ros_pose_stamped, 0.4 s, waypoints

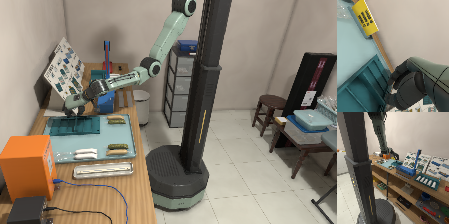R 699 251 94, 11 -50 -86, 99 9 8, 22, tips 20 36 149, 31 77 150, 8 77 150, -13 48 80. Base. Camera 475 1508 836, -21 -84 -50, -98 18 9
pose: {position: {x: 0.6985, y: 0.2508, z: 0.0941}, orientation: {x: 0.658, y: 0.705, z: -0.148, w: 0.218}}
gripper: {position: 0.0219}
thumb: {thumb_x: 0.0196, thumb_y: 0.0359, thumb_z: 0.1491}
index: {index_x: 0.0306, index_y: 0.0769, index_z: 0.1498}
middle: {middle_x: 0.0083, middle_y: 0.0769, middle_z: 0.1496}
ring: {ring_x: -0.0133, ring_y: 0.0485, ring_z: 0.0799}
base: {forward: 0.0000, left: 0.0000, turn_left: 0.000}

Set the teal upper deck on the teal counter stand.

pose: {position: {x: 0.6982, y: 0.2513, z: 0.0609}, orientation: {x: 0.658, y: 0.705, z: -0.148, w: 0.218}}
gripper: {position: 0.0218}
thumb: {thumb_x: 0.0198, thumb_y: 0.0359, thumb_z: 0.1492}
index: {index_x: 0.0309, index_y: 0.0767, index_z: 0.1491}
middle: {middle_x: 0.0083, middle_y: 0.0772, middle_z: 0.1496}
ring: {ring_x: -0.0133, ring_y: 0.0486, ring_z: 0.0799}
